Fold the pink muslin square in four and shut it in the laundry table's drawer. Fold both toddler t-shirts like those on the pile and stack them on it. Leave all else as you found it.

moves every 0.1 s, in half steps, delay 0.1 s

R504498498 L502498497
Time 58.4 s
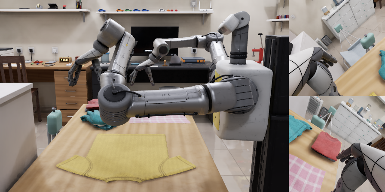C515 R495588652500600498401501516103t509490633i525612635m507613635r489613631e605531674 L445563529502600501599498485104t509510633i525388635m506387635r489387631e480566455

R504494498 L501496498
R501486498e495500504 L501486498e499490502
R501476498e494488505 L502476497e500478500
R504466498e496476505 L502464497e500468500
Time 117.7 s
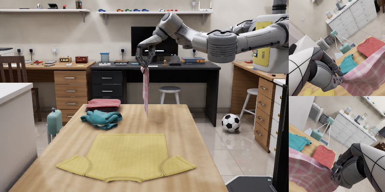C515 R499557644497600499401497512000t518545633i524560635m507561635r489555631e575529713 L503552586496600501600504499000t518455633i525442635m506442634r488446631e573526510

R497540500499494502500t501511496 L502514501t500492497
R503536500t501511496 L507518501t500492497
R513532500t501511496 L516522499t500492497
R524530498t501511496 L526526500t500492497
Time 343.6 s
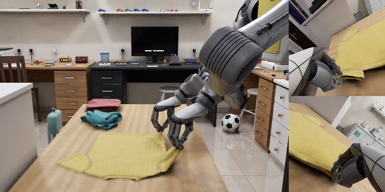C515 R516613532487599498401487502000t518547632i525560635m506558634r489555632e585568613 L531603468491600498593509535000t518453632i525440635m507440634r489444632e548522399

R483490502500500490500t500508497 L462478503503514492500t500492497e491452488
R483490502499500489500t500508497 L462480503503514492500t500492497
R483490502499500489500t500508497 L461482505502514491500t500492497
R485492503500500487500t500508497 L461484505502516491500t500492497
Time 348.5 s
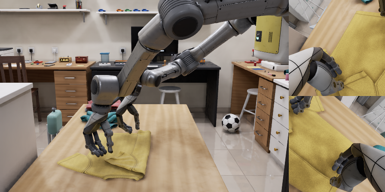C515 R486615534539592497408539502017t516534634i525567635m506567635r489568631e555552598 L468613477536591481580459456018t516467634i525432636m507432635r489431631e526499438

R482488501499500527500t499495500i500505500m500505500r500505500 L482488506516502525500t499505500i500495500m500495500r500495500e509514459
R477490500500500526500t500499500i500502500m500502500r500502500 L483490502514502521500t500501500i500499500m500499500r500499500e512526459
R469486501500500523500t499496500i500505500m500504500r500504500 L477484500514502518500t499504500i500496500m500496500r500496500e510526467
R463482502501502518500t500499500i500501500m500501500r500501500 L471484495511502516500t500501500i500499500m500499500r500499500e509522479
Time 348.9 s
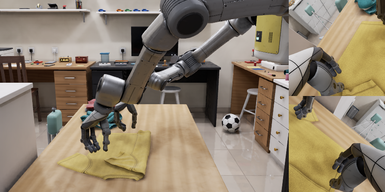C515 R480612534520598498402520502025t515530634i525571635m506571635r489572631e558554601 L463611479519598490585479452025t515470634i525429635m507429635r489428631e528499430

R456476504501502516500t499495500i500504500m500505500r500504500 L464480495509502515500t499505500i500495500m500495500r500495500e505512494
R452474503499502514500t500498500i500501500m500502500r500501500 L461476492509502515500t500501500i500499500m500499500r500499500e500508500
R449472503499502514500t499495500i500504500m500504500r500504500e477482487 L459474491509502512500t499504500i500496500m500496500r500496500e499504504
R450472502500502513500t500499500i500501500m500501500r500501500e477482484 L461474488507504511500t500501500i500499500m500499500r500499500
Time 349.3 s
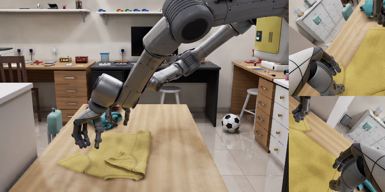C515 R470608535508600498400508503032t515527634i525575635m507575635r489575631e556552600 L454607478508600496586491449031t515473634i525425635m507425635r489425631e529502426

R450472502501504511500t499496500i500504500m500504500r500505500e478482480 L463474489505504509500t499505500i500496500m500496500r500496500
R456476501500504510500t500499500i500502500m500501500r500502500e480486480 L467478490505502509500t500501500i500499500m500499500r500499500
R465480503500502510500t499496500i500505500m500504500r500505500 L475482493504502508500t499504500i500496500m500496500r500496500
R476486504r500503500 L485488493t499506500i500494500m500494500r500494500
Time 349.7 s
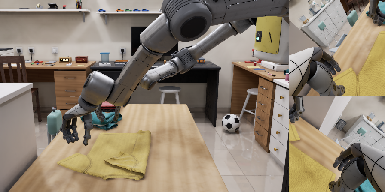C515 R459602535500600498400500506038t514524634i525578635m507578635r489579631e551548597 L445603476501600501584499447037t514476634i525423635m507422635r489422632e529501427

R489490501 L494490498500500503500
R497494500500500503500
hold
hold
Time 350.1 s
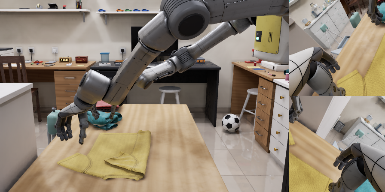C515 R455600535497600498400497506044t514521634i525581635m507581635r489582631e550547596 L442601475499600502584501446049t513481634i525417636m507417635r489416632e528500429

hold
hold
L509498502
L512498501
hold
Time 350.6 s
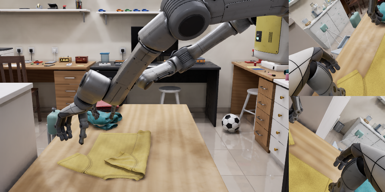C515 R455601535497600498400497506044t514521634i525581635m507581635r489582631e550547596 L442601475499600502584502446049t513482634i525417636m507416635r489416632e528500429

hold
L509498502
hold
R503502500 L507502501
R503512500e496512495 L507514501e497516510
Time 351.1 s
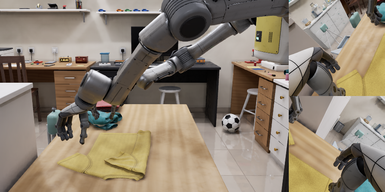C515 R455601535497600498400497506044t514521634i525581635m507581635r489582631e550547596 L443601475499600502584502446049t513482634i525417636m507416635r489416632e528501427

R503530500e495530496 L507530501e498532509
R502542501e496544495 L507542501e498544509
R502544501e499544494 L504544501e497546510
R502540501e498540496 L506540502e497542510
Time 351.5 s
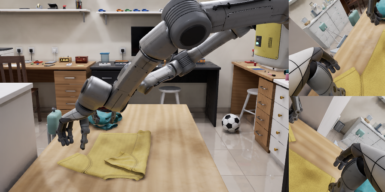C515 R455607535497600498400497506044t514521634i525581635m507581635r489582631e550553596 L443607475499600502584502446049t513482634i525417636m507416635r489416632e529507427

R503528500e495532496 L509528502e497530510
L507510501e498512509
Le497504510
hold
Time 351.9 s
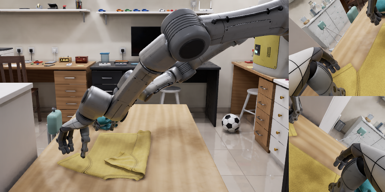C515 R455613535497600498400497506044t514521634i525581635m507581635r489582631e550560596 L443614475499600502584502446049t513482634i525417636m507416635r489416632e529513427

hold
R502500501
Rt500501500i500498500m500499500r500498500 L506502502t500498500i500502500m500502500r500502500
R499504502 L501510506501502498500
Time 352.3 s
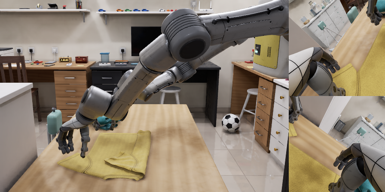C515 R455613535497600498400497506044t514521634i525581635m507581635r489582631e550560596 L443613475499600502584502446049t513482634i525417636m507416635r489416632e529513427

R495508504t500502500m500498500 L489510504500504500500t501496500r500502500
R491512505t500503499m500500501r500498500 L474498505499504504500t500498500r500503500e484488599
R489514504t501507499i500498500m500499500r500497500 L472498506t500494499i500503500m500501500r500505500e498526562
R493514499500500500500t500502500i500499500m500499500r500499500 L482504506500504500500t500498500i500502500m500502500r500502500e508554526
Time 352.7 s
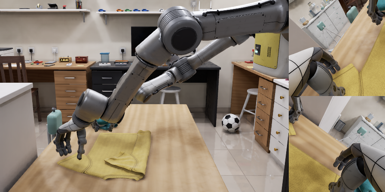C515 R454615536497600498400497506040t514523634i525579635m507579635r489580631e550560595 L439615475499600503583502444044t514479634i525418636m507418635r489418632e526510441

R497514498r500499500 L494514501t500498500i500504500m500505500r500502500e511564506
R500516500t500504499i500497499m500497499 L501516496t500497500m500501500r500501500e510556503
R502518501500500500500t500499500i500499500m500498500r500499500 L505518496t501490498i500506499m500502499e509548505
R503516502t500502500i500499500m500499500 L506514499t500500499i500501500m499500500
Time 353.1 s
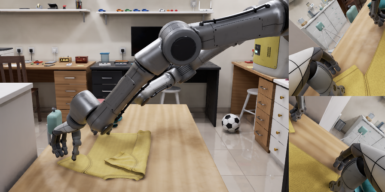C515 R453619536497600498400497506035t515526634i525578635m507578635r489578631e550560593 L436618476499600502582502443037t514476634i525422636m507422635r489422632e527519443

R504512501t499497501i500500501 L507512498t500503500m500502500
L507506498t499505501
Rt500498501m500498500r500498500 Lt499502501i500502500r500503500
R504510501i500499500m500500501r500496500 L507504498t500501501m500503500
